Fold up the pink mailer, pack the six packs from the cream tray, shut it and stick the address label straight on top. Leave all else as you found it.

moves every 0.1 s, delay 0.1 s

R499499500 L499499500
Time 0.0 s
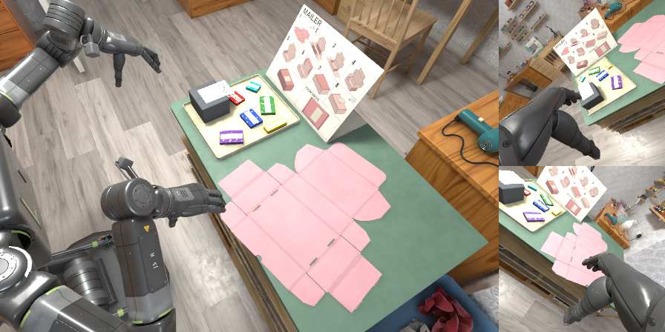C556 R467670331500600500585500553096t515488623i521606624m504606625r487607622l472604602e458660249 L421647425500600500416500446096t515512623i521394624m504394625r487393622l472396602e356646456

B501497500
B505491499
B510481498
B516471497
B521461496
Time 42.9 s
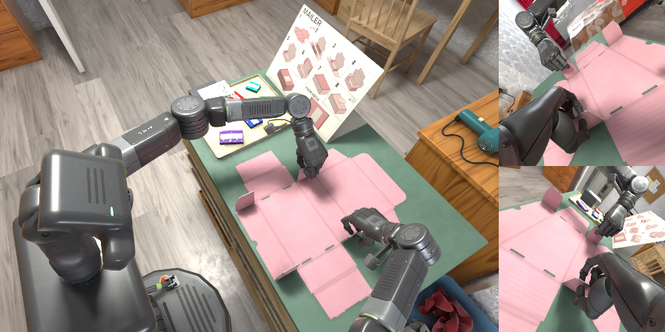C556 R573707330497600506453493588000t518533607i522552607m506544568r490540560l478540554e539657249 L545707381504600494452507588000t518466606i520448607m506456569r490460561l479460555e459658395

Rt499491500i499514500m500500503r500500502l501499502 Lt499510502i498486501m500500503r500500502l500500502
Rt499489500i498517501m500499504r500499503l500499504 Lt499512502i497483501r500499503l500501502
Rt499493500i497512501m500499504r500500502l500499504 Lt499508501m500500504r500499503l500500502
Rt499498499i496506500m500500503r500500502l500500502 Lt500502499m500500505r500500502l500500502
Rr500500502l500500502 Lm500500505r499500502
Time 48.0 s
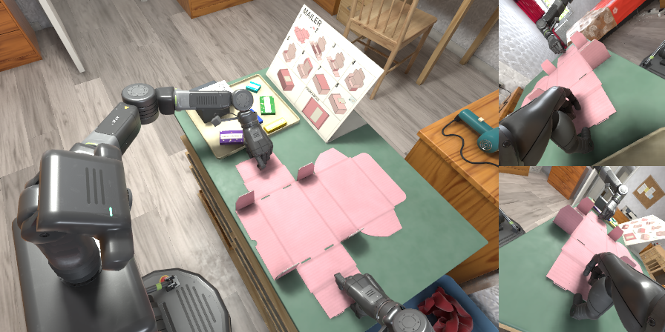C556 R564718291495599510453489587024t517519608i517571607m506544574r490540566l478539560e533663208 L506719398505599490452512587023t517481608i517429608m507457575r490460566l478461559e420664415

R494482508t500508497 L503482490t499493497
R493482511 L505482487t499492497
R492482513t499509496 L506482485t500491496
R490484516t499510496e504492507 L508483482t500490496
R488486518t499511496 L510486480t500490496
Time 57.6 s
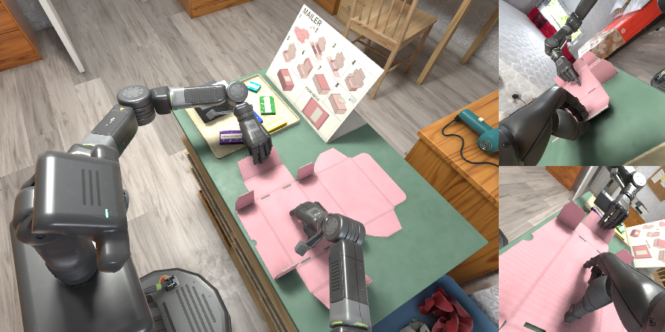C556 R539716338500600501453499588067t515491624i515602625m506544574r490540566l478539560e539660243 L506710396515595473456531584006t515466625i521445625m504445626r487448622l472449610e417666415

Lt502485495i499508497m500508496r501504498
Rt499523503 Lm501509496
Lt502488496
L504492496503499502500e501490501
L508474488506499504500e505481502
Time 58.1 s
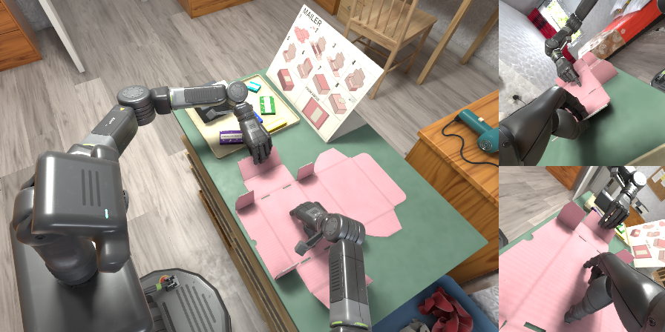C556 R539716338501600501453499589067t515491624i515602625m506544574r490540566l478539560e539660243 L506709395515595472456532584002t515462624i521446625m504445626r488447622l472450609e417666415

L513461479511499506500e512474502
L516462472516499509500e521471500
L518468467519500510500t501488496i500505498m500505498e530469496
Rt499524504 L520474464519500511500l501501499e537470491
L522481461519500510500l501502499e544471485
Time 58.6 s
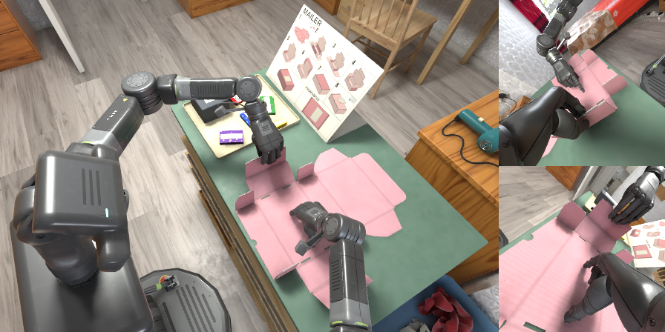C556 R539716338500600501453499588067t515491624i515602625m506544574r490540566l478539560e539660243 L512693384502600497453504588000t515462624i521448624m504448626r488448621l472449610e425654415

Rt499523504 L523488459519499510500m500503498
Rt499522503 L521495461519499509500
L519501466517499509500i500503499m500502499
L516505473512500507500t501486496l502504498
L513507479508500504500t501487496m500501500
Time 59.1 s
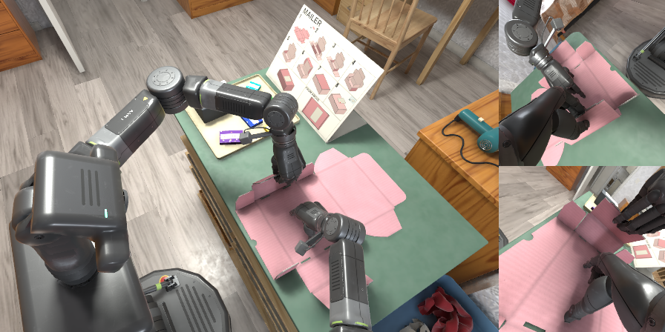C556 R539716338501600501453499588066t515491624i515602625m506544574r490540566l478539560e539659243 L521689366485595529456468584000t515463624i521449624m504449625r488448621l472447610e448641404

L508507487t500494498i500501499r500502499l501503499
Rt499521503 L504505494501499500500t500500499i499500500m500500499r500499500l500501500
Rt499520503 Lt500501500i500499500m500499500l500500499
Lt500501500i500498500m500498500r500498500l500499500
Rt499519503 Lt500501500i500497500m500497500r500497500l500498500
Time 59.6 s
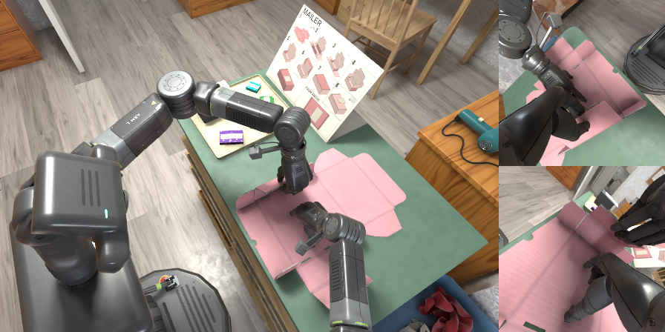C556 R539716338501600501453499588066t515491624i515602625m506544574r490540566l478539560e539659243 L524690361482592534457462582003t515466624i521448624m504448625r488447621l472445610e456640398

Rt499518503 Lt500502500i500496500m500496500r500496500l500497500
Lt500508500i500490501m500488500r500488500l500485499
Rt499517503 Lt500514499i500484501m500486500r500484500l501483498
Rt498516503 Lt500518499i500483501m500485500l501487499
Rt498515503 Lt500515498m500489500r500490500l501491499
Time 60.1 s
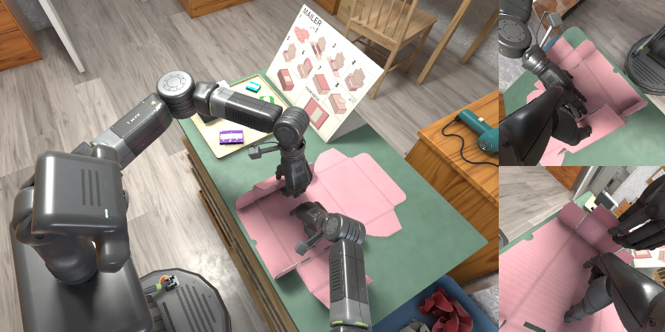C556 R539716338501600501453499588067t515491624i515601625m506544574r490540566l478539560e539659243 L524691361482593533456462582029t515478624i521434625m504434625r488433621l472429609e455640399

Ll500496500
Rt498514502
Lt500500501
Lt500497501
Rt498514502 Lt500495501
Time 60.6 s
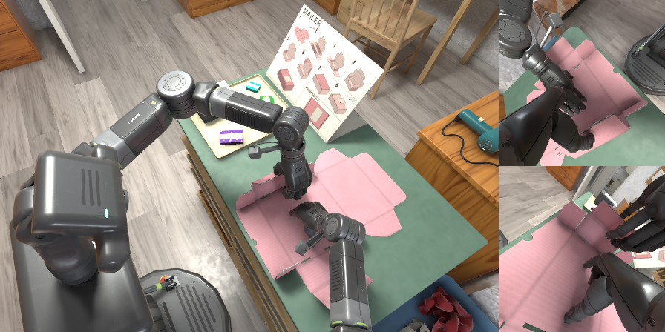C556 R539716338500600501453499588067t515490623i515601625m506544574r490540566l478539560e539659243 L524691361482593533456462582050t515491623i521426625m504426625r488426621l473423609e455640399

Rt498513502 Lt500494500
Rt498512502 Lt500494500
Rt498511502 Lt500495500
Lt500495501
Ri500488502 L500501500t500496501
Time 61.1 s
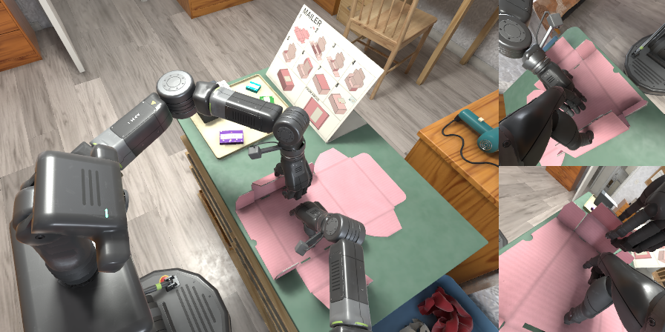C556 R539716338500600502453499588068t515489623i515600625m506544574r490540566l478539560e539660243 L524691361482593533456462582044t515485624i521426625m504426625r488426621l473423609e455640399

Rt498511502 Lt500496500
Rt498510502 L500502501t500497500
hold
Rt498510502
L501500500
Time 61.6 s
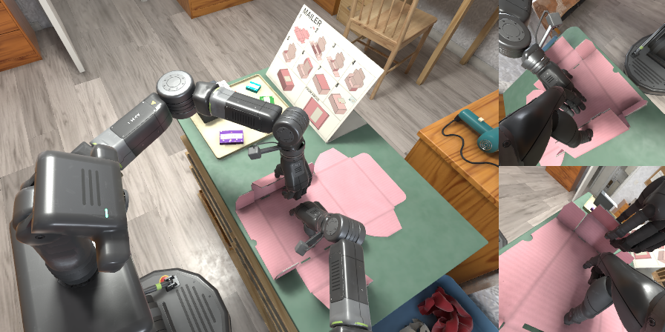C556 R539716339500600502453498588068t515489623i515600625m506544574r490540566l478539560e539660243 L524691362482593533456462582040t515481625i521426625m504426625r488426621l473423609e455640399

Rt498509502 Lt501500500
hold
Rt498509501
Rt498508501
L499491498499500499500t500500499e498493501
Rt498507501 L497476494498500499500e496487501
L481475496491500495500e476494517
L457488503482500490500e444513538
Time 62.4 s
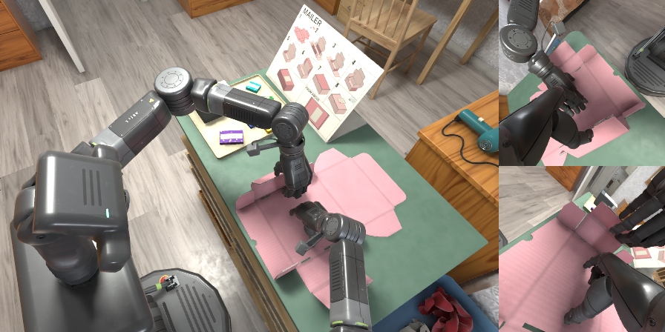C556 R539716339500600502453499588068t515489623i515601625m506544574r490540566l478539560e539660243 L523685360484594531456465583041t515482624i521426625m504426625r488426621l473423609e455638399

L440507506482500491500e428524543
L438520499489500495500t500499501e437521530
L451530492
L469535492
L485538495
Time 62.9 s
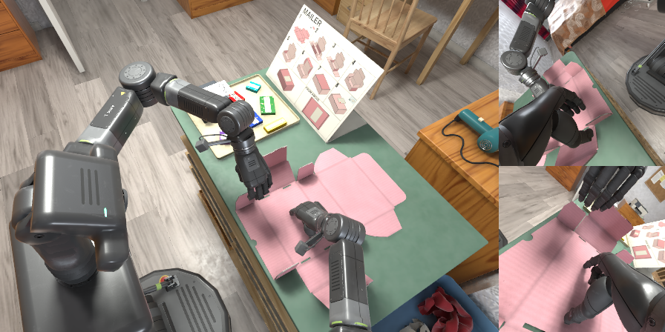C556 R539716338500600502453499588068t515489623i515601625m506544574r490540566l478539560e539660243 L497692358495599512453486587040t515481625i521426625m504426625r488426621l473423609e427645414

L495540498t499499500l500501500
L500531500t499494500i500505500m500505500r500505500l500506500
L501516501
Lt500494500i500505500m500505500r500505500l500505500
Lt500495500i500505500m500505500r500505500l500505500
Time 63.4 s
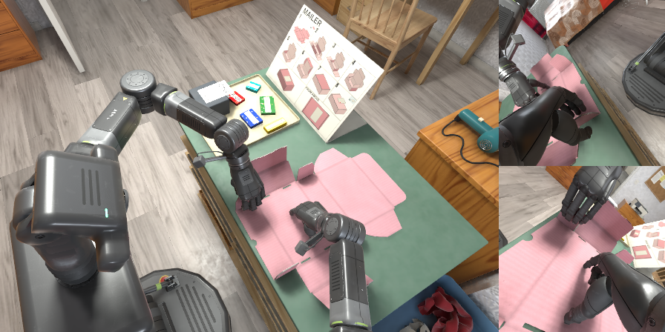C556 R539716338500600502453499588068t515489623i515601625m506544574r490540566l478539560e539660243 L495706358494599512453486587030t515476625i521430625m504430625r488430621l473428609e424653415

Lt500495500i500505500m500505500r500505500l500505500
Lt500495500i500505500m500505500r500505500l500505500
Lt500495500i500505500m500505500r500505500l500505500
Lt500495500i500505500m500505500r500505500l500505500
Lt500495500i500505500m500505500r500505500l500505500
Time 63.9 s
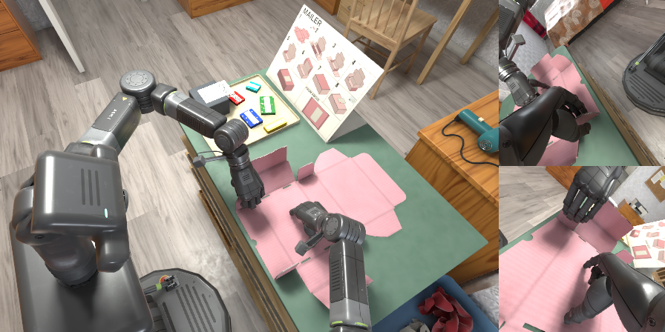C556 R539716338500600502453499588068t515489623i515601625m506544574r490540566l478539560e539660243 L495706358494599512453486587015t515468625i521438625m504438625r488437622l473436609e424653415

Lt500495500i500505500m500505500r500505500l500505500
Lt500495500i500505500m500505500r500505500l500504500
Lt500495500i500506500m500505500r500505500l500505500
Lt500494500i500506500m500505500r500505500l500505500
Lt500498500m500503500r500505500l500505500
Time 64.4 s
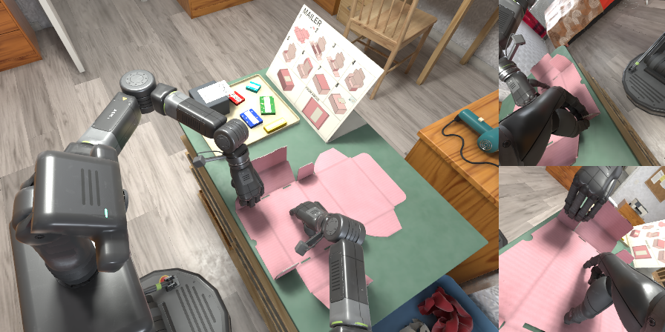C556 R539716338500600502453499588068t515489623i515601625m506544574r490540566l478539560e539660243 L495706358494599512453486587002t515462625i521445626m504445626r488445622l473443609e424653415

Lt501491497i500504498m500501499r500505500l500504500
Lt502484494i499507497m500503498r500502499
Lt502480491i499508495m500504497r500503498
Lt502482493i499509496r501504498
Lr501504498
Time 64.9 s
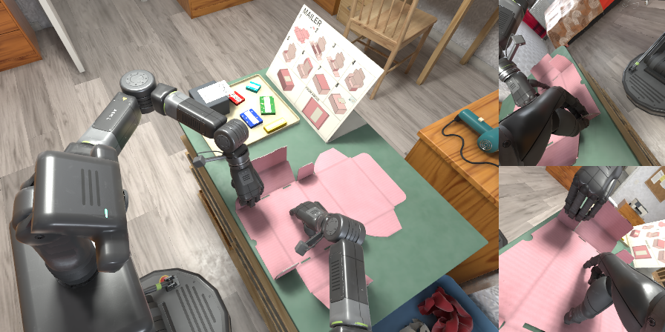C556 R539716338500600502453499588068t515489623i515601625m506544574r490540566l478539560e539660243 L495706358494599512454487588000t515460624i521446625m504445625r487447622l473448609e424653415

hold
Ri501488502
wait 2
L507495503
L515490506
L522488509e515492496
L526491510
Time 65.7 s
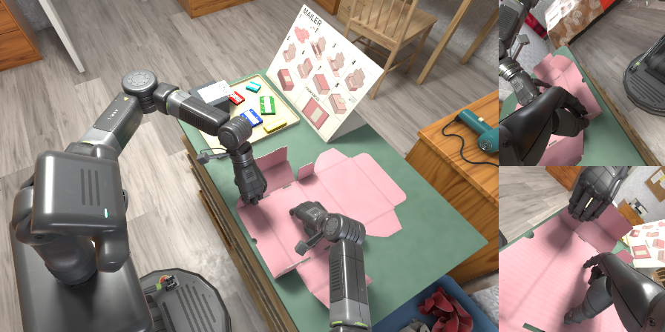C556 R539716339500600502454499589068t515489623i515601625m506544574r490540566l478539560e539660243 L498704359493599512454486588000t516459624i521446625m504445625r487447622l473448609e426652415

L527494512
L527498512t499483493i499508497
Rt497506500i503487503 L527504513
L526509512t497483493i499507497
Ri504487503 L523515511
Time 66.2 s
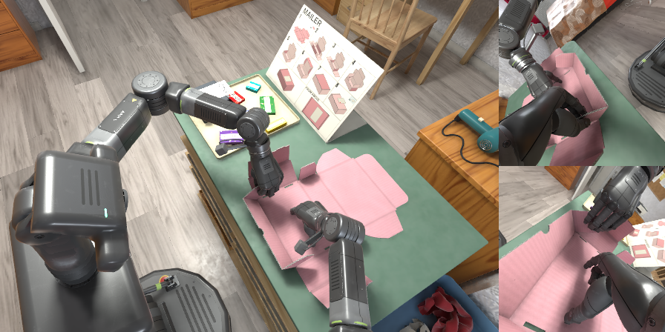C556 R539716339501600501454499589068t515490623i513601625m506544574r490540566l478539560e539660243 L510703365493599512454487588000t518460624i521447625m504446625r487446622l473448609e433652412

Rt498506501 L520519510
Rt498507501 L514519507
Rt498506501i504487503 L507516503
L502511501
Ri504487503
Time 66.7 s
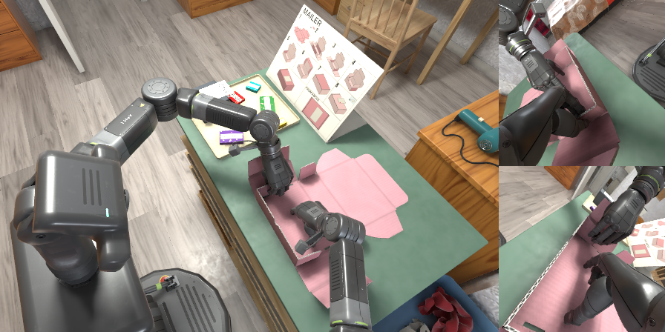C556 R540716339501600501454499589068t515489622i514601625m506544574r490540566l478539560e539659243 L517709368494599512453487587000t515460624i520448624m504446625r487447622l473448609e439655410

L495499497e497495502
Rt497507501 L490490494
L483486491
L478487488t500485494i500505498m501502499
Rt496507501i504487503 L483491490t500494498i500502499m500501500r500501500
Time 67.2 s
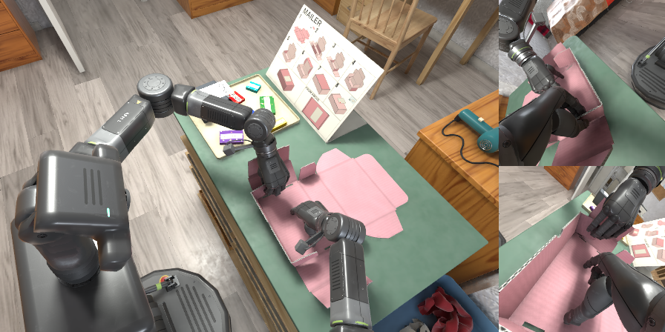C556 R540716339500600501455499589068t516489622i515601625m506544574r490540566l478539560e539659243 L512705366494599512453486587000t514460624i520447625m504447624r488448621l473448609e436653411

L492496494t501500500i500500499m500499501r500499500
Lt501501500i500499500m499498500r500498500l500499500
L500500499t501501500i500498500m500497500r500497500l500497500
Lt501501500i500497501m500497500r500497500l500496500
Lt500504499i500495500m500495500r500495500l500494500
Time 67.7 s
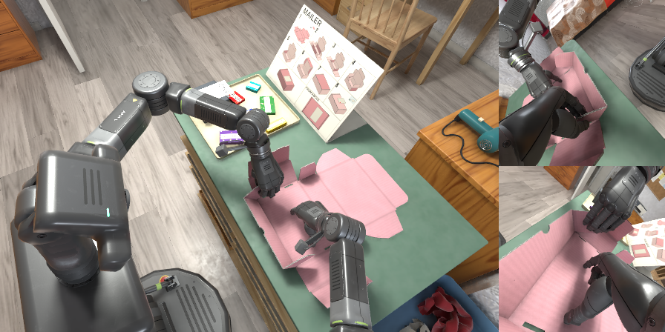C556 R540716339501600501455499589068t515489622i515601625m506544574r490540566l478539560e539659243 L509703364494599512453486587003t514463625i520445625m504444624r487445621l473446609e433652412

Lt500510500i500490501m500490501r500491500l500490500
Lt500514500i500485501m500486501r500486500l500484500
Rt495507501 Lt501512500i501488500r500487500l500489500
Lm500493500l500490500
hold
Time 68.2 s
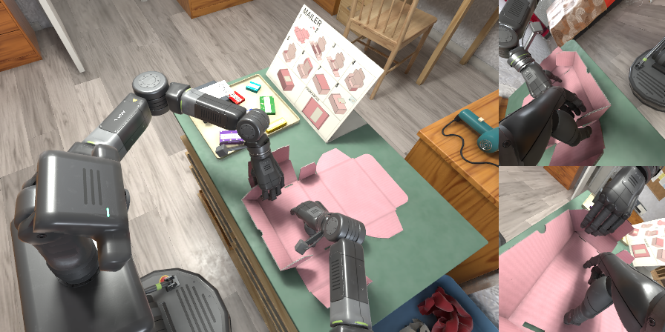C556 R540716339501600502455499589068t515489622i515601625m506544574r490540566l478539560e539659243 L509704364494599512453486587032t515477624i521430625m504429625r487429621l473430609e433652412

Li500499500
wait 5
L500499499
hold
Rt495507501
hold
Ri505487503
hold
Rt494507501
hold
hold
Ri504488503 L502479500
L507461503t500502500i500497500m500498500r500497500l500497500
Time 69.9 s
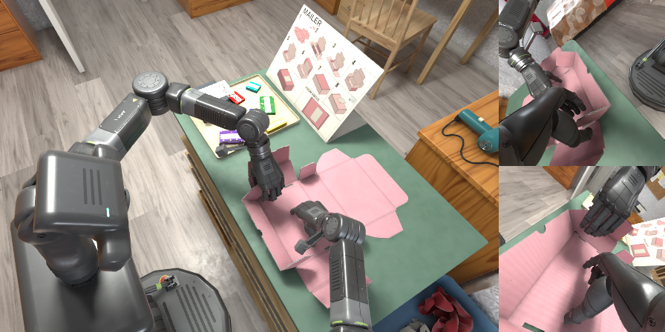C556 R540716339500600502455499589068t515489623i515600625m506544574r490540566l478539560e539660243 L509703364494599512453486587036t515479624i521428625m504427625r487428621l473426609e433652412

L523462512502501496500e514482494
L540480522504501493500i500498500e520489491
L553493529505501491500e527496487
L558499532506501490500e533501483
L558502532506502490500e532503481
